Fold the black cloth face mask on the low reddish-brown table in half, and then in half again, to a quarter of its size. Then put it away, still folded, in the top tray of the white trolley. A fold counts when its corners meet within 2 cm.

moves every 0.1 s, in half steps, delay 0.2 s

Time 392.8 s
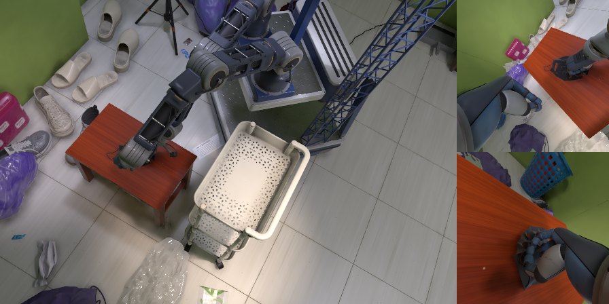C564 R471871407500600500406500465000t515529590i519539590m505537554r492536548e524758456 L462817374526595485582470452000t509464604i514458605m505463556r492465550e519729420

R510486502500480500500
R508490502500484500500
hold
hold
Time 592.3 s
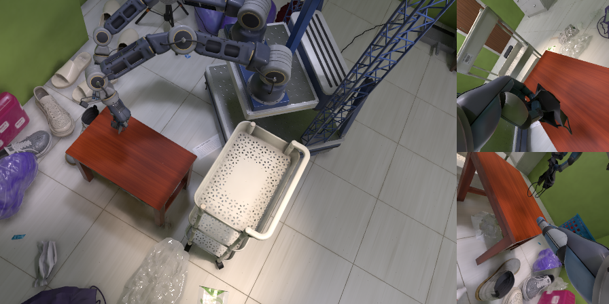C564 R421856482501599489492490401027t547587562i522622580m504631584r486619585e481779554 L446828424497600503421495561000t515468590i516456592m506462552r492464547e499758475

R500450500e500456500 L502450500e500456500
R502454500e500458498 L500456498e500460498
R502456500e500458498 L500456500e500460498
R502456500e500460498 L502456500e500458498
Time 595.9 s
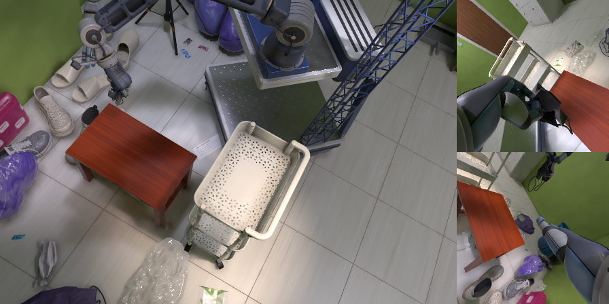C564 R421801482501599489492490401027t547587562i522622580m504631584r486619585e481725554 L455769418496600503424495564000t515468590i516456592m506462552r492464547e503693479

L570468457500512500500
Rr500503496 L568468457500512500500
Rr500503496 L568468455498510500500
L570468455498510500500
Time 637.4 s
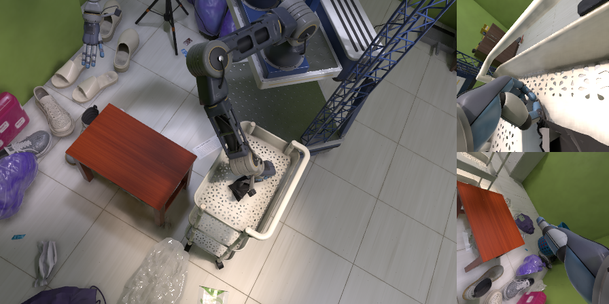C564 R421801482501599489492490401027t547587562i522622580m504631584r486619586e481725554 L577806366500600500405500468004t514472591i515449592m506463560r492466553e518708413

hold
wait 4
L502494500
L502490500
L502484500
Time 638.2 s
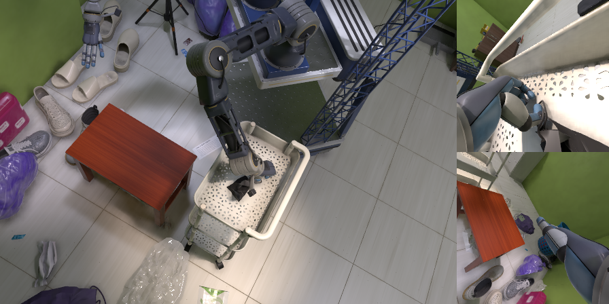C564 R421801482501599489492490401027t547587562i522622580m504631584r486619585e481725554 L577805366500600500405500468007t514474591i515447591m506463562r492466556e518708414

L502478500500498500500
L500474502
L498472501500502500500
L491464504500508498500
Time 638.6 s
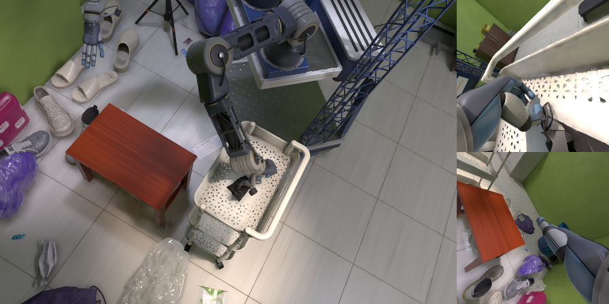C564 R421801482501599489492490401027t547587562i522622580m504631584r486619585e481725554 L577801366499600500406499467007t514474591i515447591m506463562r492466556e518705414

L480454507500516500500
L475452510500518500500
L480462507500514500500
L486476505500508500500
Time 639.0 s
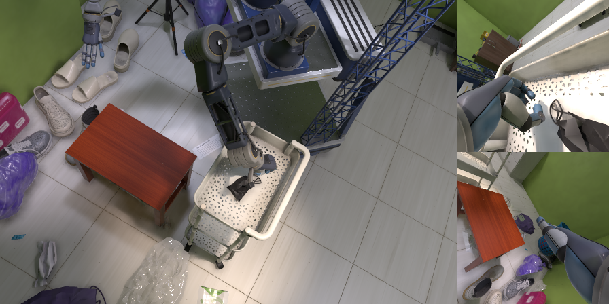C564 R421801482501599489492490401027t547587562i522622580m504631584r486619585e481725554 L573792367500600500403500476007t514474591i515447591m506463562r492466556e515697421

L495490503500504500500
hold
hold
Rr500499500
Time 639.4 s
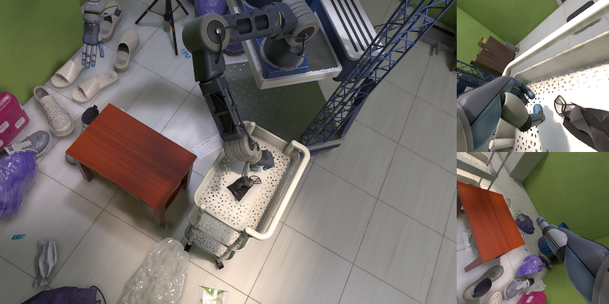C564 R421801482501599489492490401027t547587562i522622580m504631584r486619585e481725554 L571789368500600500402500481007t514474591i515447591m506463562r492466556e514695423

Rr500502497 L502498499500504500500
L503496497500514500500
L501496496500524500500
L501496496500532500500
L503496497500536500500
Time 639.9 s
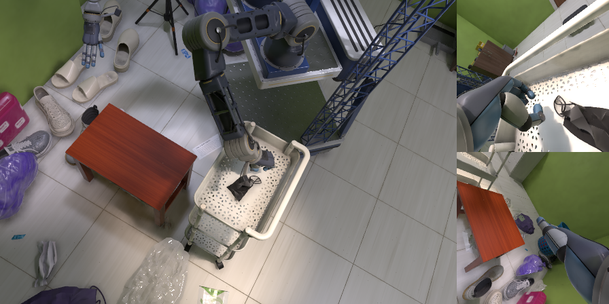C564 R421801482501599489492490401027t547587562i522622580m504631584r486619586e481725554 L571789367500600500400500490007t514474591i515447591m506463562r492466556e514694425

L501494494500538500500
L501494494500538500500
L503496495500538500500
L503496495500536502500
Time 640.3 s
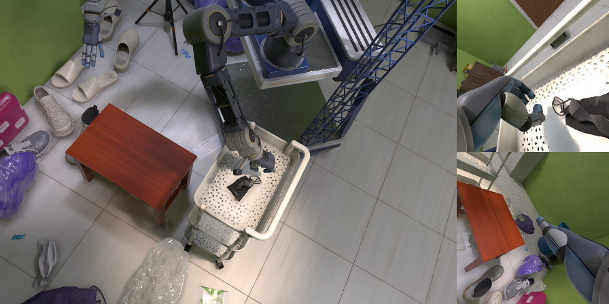C564 R421801482501599489492490401027t547587562i522622580m504631584r486619585e481725554 L571788366500600500402500519007t514474591i515447591m506463562r492466556e515689427

L501494494500536502500
L501494494500538500500
L503494495500538500500
L503496497500532500500
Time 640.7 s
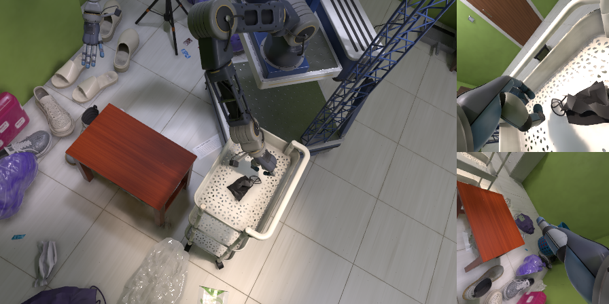C564 R421801482501599489492490401027t547587562i522622580m504631584r486619585e481725554 L571787365500600500411500546007t514474591i515447591m506463562r492466556e518683426

L503496497498524500500
L500498498500516500500
hold
hold
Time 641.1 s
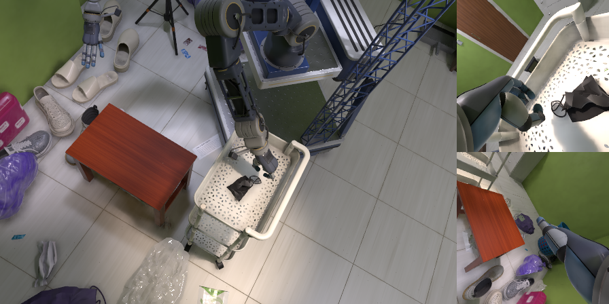C564 R421801482501599489492490401027t547587562i522622580m504631584r486619585e481725554 L572787364500600500422500562007t514474591i515447591m506463562r492466556e522678424

L495502495500508502500t499506500i499494500
L487508487500518502500t499508500i499492500
L480512481498524500500
L475516477498530500500
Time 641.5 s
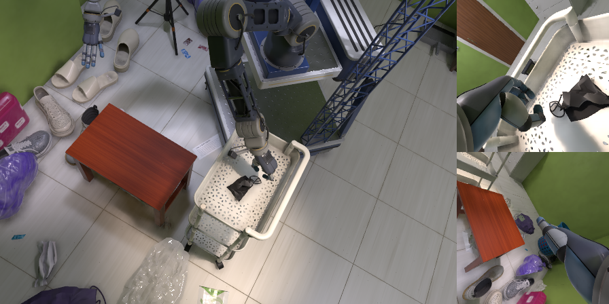C564 R421801482501599489492490401027t547587562i522622580m504631584r486619585e481725554 L570788362500600500426500568014t514479591i514442592m506463562r492466556e524678423

Rr500499500 L475516477500532502500
Rr500502497 L477518478500532502500
L480520481500526500500
Rr499504495 L484520488500518500500
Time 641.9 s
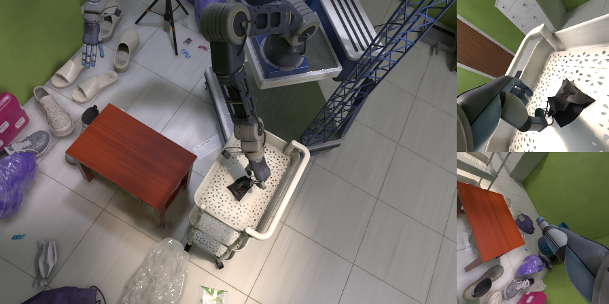C564 R421801482501599489492490401027t547587562i522622580m504631584r486618587e481725554 L564792357500600500444500583018t513482591i514439592m506463562r492466556e526679418

L491520494
L497522497
L498522500
L498520500
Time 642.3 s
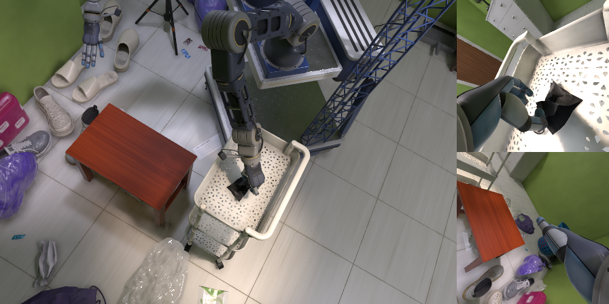C564 R421801482501599489492490401027t547587562i522622580m504631584r485619585e481725554 L562797355500600500451500587018t513482591i514439592m506463562r492466556e526683416

L498516500
L500512500
L502506500
hold
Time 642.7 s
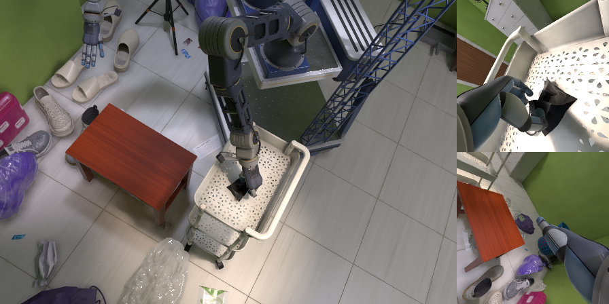C564 R421801482501599489492490401027t547587562i522622580m504631584r485619585e481725554 L561801355500600500451500587018t513482591i514439592m506463562r492466556e525686415

hold
hold
L499498504t501495500i501505500
L499498506
Rr500499500 L499500506i501505500
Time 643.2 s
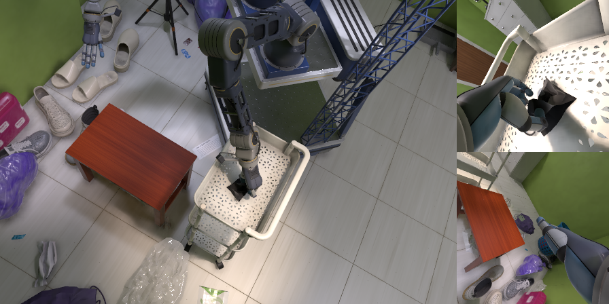C564 R421801482501599489492490401027t547587562i522622580m504631584r485619585e481725554 L561801356500600500451500587017t514481591i514440592m506463562r492466556e524687415

Rr500502497 L499500506i500505500
Rr500503496 L496500507t500499500i500505500
L496500507t500498500i500505500
L499500506t500497500i500505500
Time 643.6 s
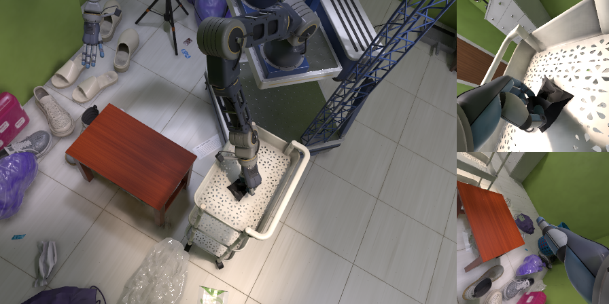C564 R421801482501599489492490401027t547587562i522622580m504631584r485618586e481725554 L560802357500600500451500587009t514477591i515447592m506463562r492466556e524687416

L499498506t500497500i500505500
L499498504t500497500i500505500
Lt500497500i501505500
Lt500497500i501505500
